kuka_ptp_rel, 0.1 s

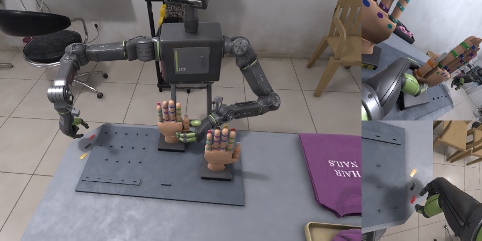R joints 104 85 -101 94 -94 89 -131, 379 -493 69, -39 33 -86, 66 -55 -51, 15, tips 15 26 124, 16 68 125, 7 43 70, -10 40 61, -22 40 55. L joints 28 35 -49 122 37 -25 92, 411 -59 104, -9 -99 -15, -100 9 -2, 22, tips 15 -29 124, 23 -66 125, 6 -66 125, -11 -43 56, -22 -41 51. Torso joints 330. Base. Camera 1028 -11 871, -66 -4 -75, -2 100 -4

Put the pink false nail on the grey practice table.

R: PTP_REL {A1 1.21, A2 -0.39, A3 1.73, A4 3.11, A5 0.09, A6 1.60, A7 1.43}
R: GRIP(16.2)
R: SET_ring({ring_x 0.1, ring_y -0.3, ring_z 1.0})
R: SET_little({little_x 0.9, little_y -0.2, little_z 0.8})
L: GRIP(6.9)
